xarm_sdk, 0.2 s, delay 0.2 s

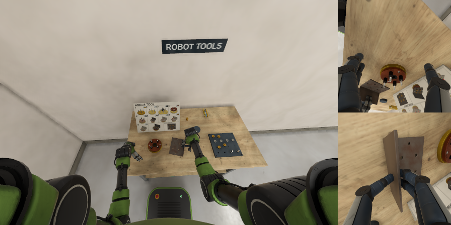R 492 -134 54, 7 36 -93, 19 91 37, 0, tips 0 -9 144, 12 7 146, -12 7 147. L 427 261 97, 13 -22 -97, 86 50 0, 126, tips 0 75 145, 12 -74 147, -12 -74 147. Base. Head 0 52. Camera 109 0 1004, 62 0 -79, 0 -100 0
right.set_servo_cartesian([491.7, -134.2, 53.8, 158.3, -0.2, 168.2])
right.set_gripper_position(0)
right.move_thumb(0.0, -9.0, 143.6)
right.move_index(11.5, 6.7, 146.2)
right.move_middle(-11.5, 6.6, 146.5)
left.set_servo_cartesian([427.4, 261.4, 97.4, 179.9, 15.0, 120.3])
left.set_gripper_position(850)
left.move_thumb(0.0, 75.2, 145.4)
left.move_index(11.5, -74.1, 146.5)
left.move_middle(-11.5, -74.1, 146.5)
base.move(0.0, 0.0, 0.0)
head.move(0.0, 51.6)

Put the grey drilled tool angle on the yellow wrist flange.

right.set_servo_cartesian([492.7, -133.4, 62.2, 158.1, -0.2, 168.2])
right.move_thumb(0.0, 20.9, 124.0)
right.move_index(11.5, -17.9, 131.7)
right.move_middle(-11.5, -19.1, 130.9)
left.set_servo_cartesian([427.1, 261.7, 97.4, 179.9, 15.1, 120.3])
